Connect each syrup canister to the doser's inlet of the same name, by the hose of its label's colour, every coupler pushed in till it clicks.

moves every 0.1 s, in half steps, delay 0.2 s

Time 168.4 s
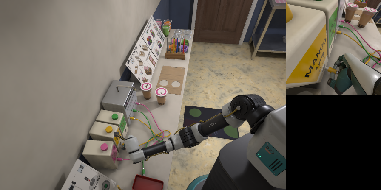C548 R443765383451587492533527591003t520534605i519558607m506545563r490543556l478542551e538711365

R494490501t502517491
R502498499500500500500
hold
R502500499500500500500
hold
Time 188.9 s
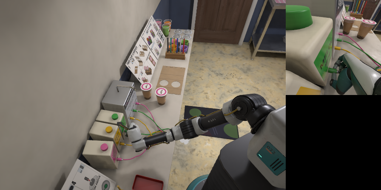C548 R446763408449586506535514593002t515535605i520560608m507544564r490542557l478541551e541711377

Rt502491502i497508500m500499508r500499508l501498507
Rt501490503i498507501m500500506
R501498497t500495500i498504500r500500503
Rt500499499i499500500r500500503l500500501
Ri500499500m499501502
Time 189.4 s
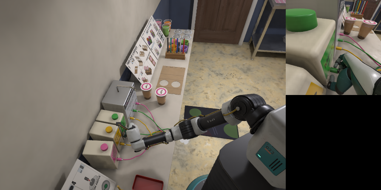C548 R444762407448585506534514593015t518526608i517569608m507543573r490541565l479539559e540710376

R503496501r499500502
R503492501
R504488500
R508482498t500498500i500501500
R520474494502498499500m500500499r500500499
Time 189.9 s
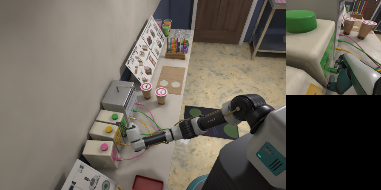C548 R444761407449586506534514593015t517526606i517568608m506544575r490540567l479539559e540711377

R531464495504496498500t499494501i499506500
R547458499504492495500t498487507i498516509
R563450507505486493500t499492506i498510509
R577446516509478491500t498490506i499511508
R582444522509474488500t500489510i500515510
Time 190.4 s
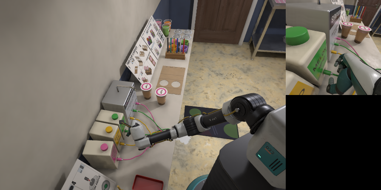C548 R456751408451587505527509596033t516515612i515582616m506544574r490540567l479539559e550714386

R576460523509476488500t499477512i500521508
R564478518508480489500t501478508
R542498511507486492500i500509499
R523506506504492495500t500493499
R510504501501496497500
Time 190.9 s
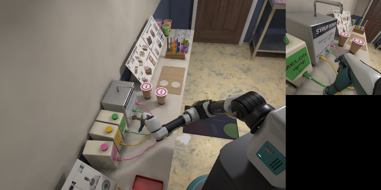C548 R472745412458591504510500599069t516490624i515604624m506544574r490540567l479539559e566708408

hold
hold
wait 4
R499498498
hold
R501498497
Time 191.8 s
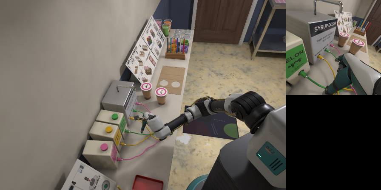C548 R473746413459591503509500600073t515487623i515606624m506544574r490540567l479539559e567707410

hold
hold
hold
hold
hold
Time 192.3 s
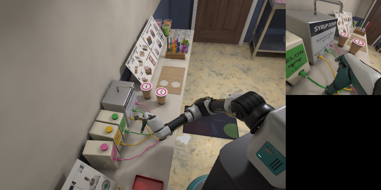C548 R473746413459591503509500600073t515487623i515606624m506544574r490540567l479539559e568707410

hold
hold
hold
hold
hold
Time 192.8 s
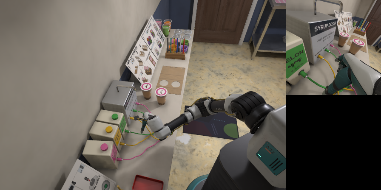C548 R473746413459591503509500600073t515487623i515606624m506544574r490540567l479539559e568707410

done
